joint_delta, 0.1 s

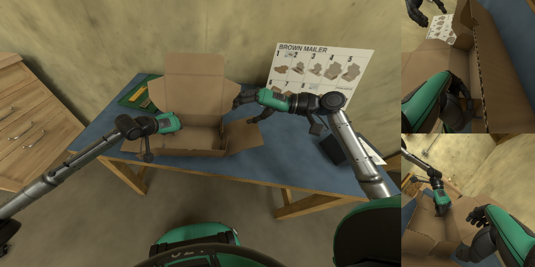R joints 5 43 13 116 102 -63 -52, 461 -217 960, 32 50 -81, 40 70 59, 63, tips 15 8 124, 21 86 125, 4 86 125, -13 86 121, -28 88 109. L joints 44 41 -54 109 47 -43 -34, 531 37 831, 54 -2 -84, -17 98 -14, 0, tips 19 -33 109, 20 -47 108, 6 -47 61, -10 -43 56, -22 -42 50. Torso joints 230. Base. Head -9 43. Camera 138 -12 1276, 62 -11 -77, -15 -99 2

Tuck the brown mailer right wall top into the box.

R477529561424590363401499t500499500i500500500m500500500r500500500l500500500 L494497492482512520483500t502472481i504518483m500502502r500501500l501500500 B500500500
